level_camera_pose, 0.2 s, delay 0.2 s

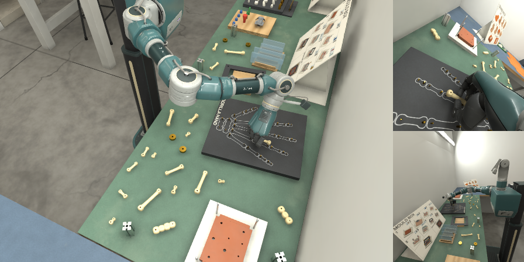R 227 846 582, 0 100 -2, -54 -2 -84, 0, tips 18 35 106, 19 55 107, 7 44 66, -10 41 59, -21 41 54. Base. Camera 877, -1 80 60, 100 1 0
R557711395500600498446498416000t500500500i500500500m500500500r500500500l500500500 B500500500

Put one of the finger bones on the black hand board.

R556712395500600498446498416000t500503499i500497499
